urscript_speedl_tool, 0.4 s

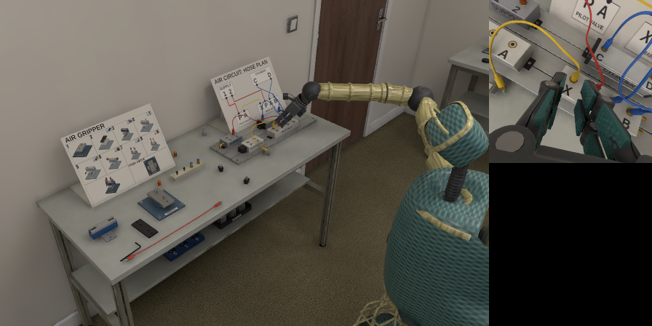R 185 1095 1931, -51 81 29, 51 1 86, 24. Base. Camera 2029, 0 57 82, 100 0 0

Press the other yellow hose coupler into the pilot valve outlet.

speedl(in_tool([0.060, -0.213, -0.003, -0.17, -0.36, 0.31]), a=5)
rq_move(200)
set_base([0.000, 0.000, 0.002])
